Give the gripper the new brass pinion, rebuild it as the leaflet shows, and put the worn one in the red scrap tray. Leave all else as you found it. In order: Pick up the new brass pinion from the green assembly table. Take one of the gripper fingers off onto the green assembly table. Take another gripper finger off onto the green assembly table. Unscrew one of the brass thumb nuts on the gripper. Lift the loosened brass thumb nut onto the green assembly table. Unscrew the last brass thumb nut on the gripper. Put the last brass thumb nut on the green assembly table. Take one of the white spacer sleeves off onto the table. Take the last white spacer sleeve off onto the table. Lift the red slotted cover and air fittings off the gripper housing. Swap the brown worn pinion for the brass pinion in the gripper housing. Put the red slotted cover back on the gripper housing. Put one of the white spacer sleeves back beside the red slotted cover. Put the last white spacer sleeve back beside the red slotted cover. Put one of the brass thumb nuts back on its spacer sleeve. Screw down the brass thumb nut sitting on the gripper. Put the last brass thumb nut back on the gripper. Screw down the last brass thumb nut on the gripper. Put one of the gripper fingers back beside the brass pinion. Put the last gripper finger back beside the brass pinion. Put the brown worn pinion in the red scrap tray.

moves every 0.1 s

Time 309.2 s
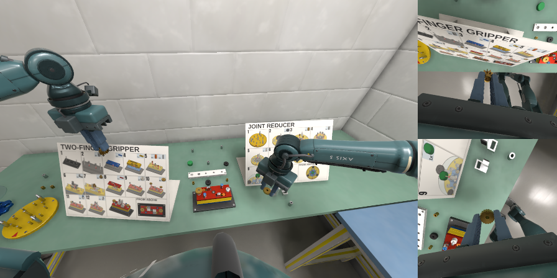C538 R560620324500600500559500419026e616541283 L423569327500600500600500490012e376528271 E505538

R540515491500550500500e522505474
R533530492500542500500e515511481
R520541494499526500500
R508544498500511500500
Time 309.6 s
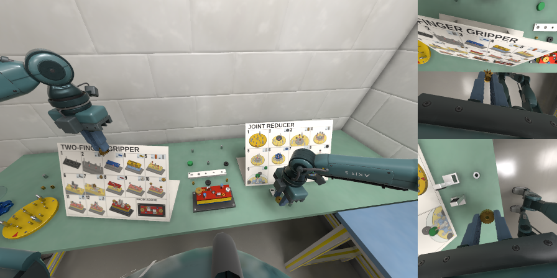C538 R572633321499600500512500401026e622545275 L423569327500600500600500490012e376528271 E505538

R501538500
R500527500
R499513500
hold
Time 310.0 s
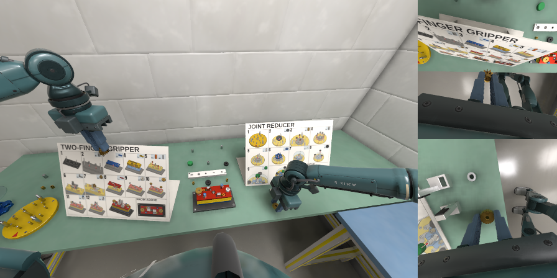C538 R572643321499600500511500401026e620551277 L423569327500600500600500491012e376528271 E505538

hold
hold
R501503500
R501506500
R500508500
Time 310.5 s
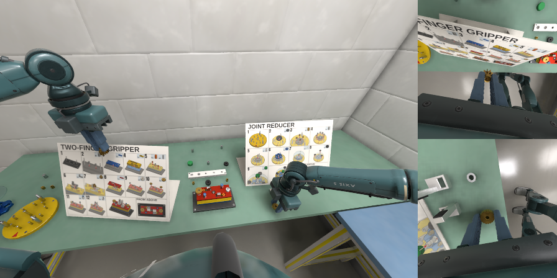C538 R572644321499600500511500401026e620552277 L423569327500600500600500490012e376528271 E505538

R500507501
R500505501
hold
hold
R500501500500500500511
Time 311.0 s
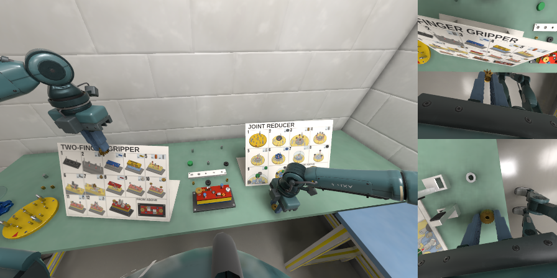C538 R572646322500600500511500401026e619553278 L423569327500600500600500490012e376528271 E505538

hold
hold
hold
hold
hold
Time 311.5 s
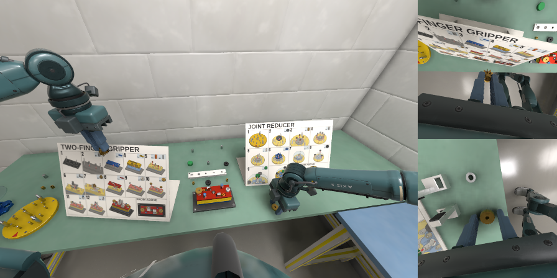C538 R572646322500600500512500401037e619553278 L423569327500600500600500490012e376528271 E505538

R500496500
R500491500
R500483500
R499476500
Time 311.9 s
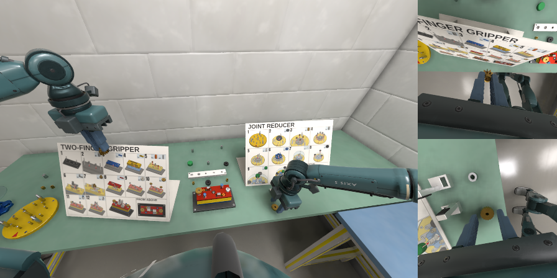C538 R572641321500600500512500401037e620551277 L423569327500600500600500490012e376528271 E505538

R498465501500502500500
R494456501500506500500e504480497
R481460502499520499500e496483507
R466469504499536499500e487488518
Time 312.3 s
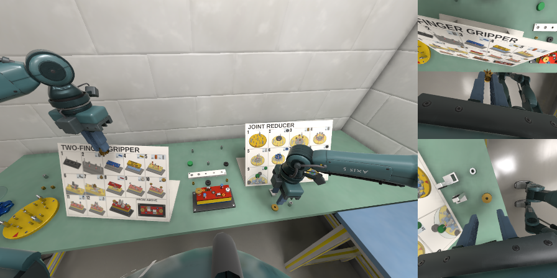C538 R567625322500600500492500400037e621544276 L423569327500600500600500490012e376528271 E505538

R454484505499548500500e477497527
R449494505500555500500e470501531
R447500505500557500500e466507531
R446501504500557500500e463507530
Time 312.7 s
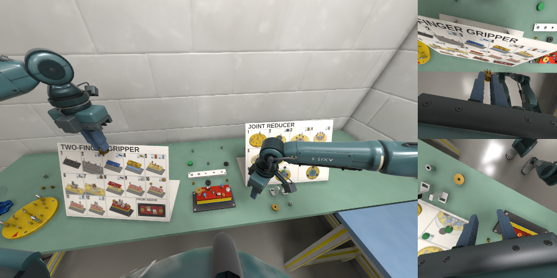C538 R545622324500600500424500435037e610544288 L423569327500600500600500490012e376528271 E505538

R447501505500557500500e462507527
R447500505500557500500e460510524
R447499505500557500500e457509522
R447500505501557500500
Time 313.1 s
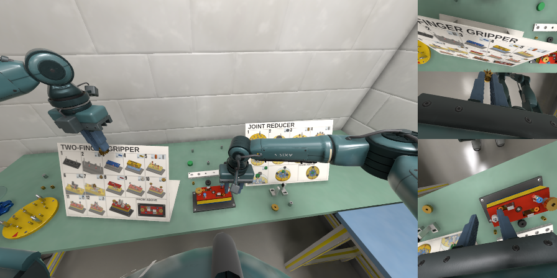C538 R523622327500600500401500511037e593548299 L423569327500600500600500490012e376528271 E505538

R448501505501557500500
R448500505500556500500
R450500505500554500500
R455500505500549500500
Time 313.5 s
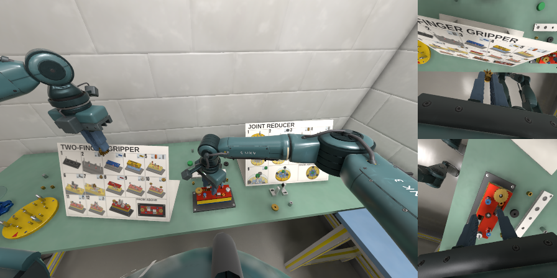C538 R502622329500600500438500579037e573552305 L423569327500600500600500490012e376528271 E505538

R466502503501538500500
R476503502501526500500
R487502501500514500500
hold
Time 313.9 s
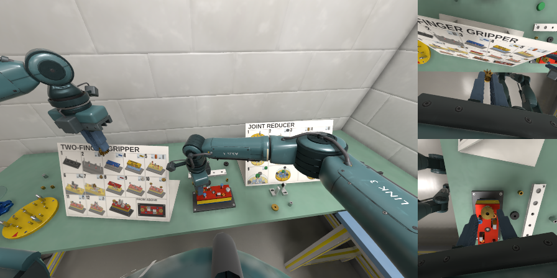C538 R493623330500600500467500594037e562554306 L423569327500600500600500490012e376528271 E505538

hold
hold
hold
R500504500501503500500
R500507500501506500500
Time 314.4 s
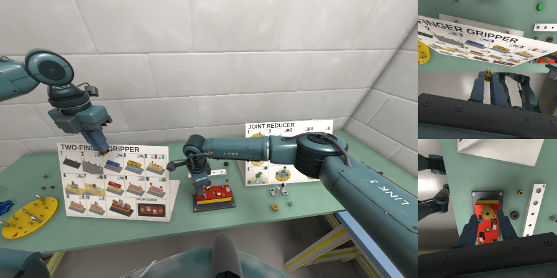C538 R493624330500600500468500595037e562554306 L423569327500600500600500490012e376528271 E505538

R501508500500508501500
R500507501500507501500
R500504501500504500500
R500502500
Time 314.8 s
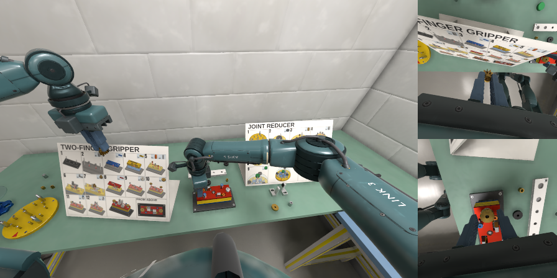C538 R493627330500600500477500597037e562556305 L423569327500600500600500490012e376528271 E505538

hold
hold
R500500500500500500463
hold
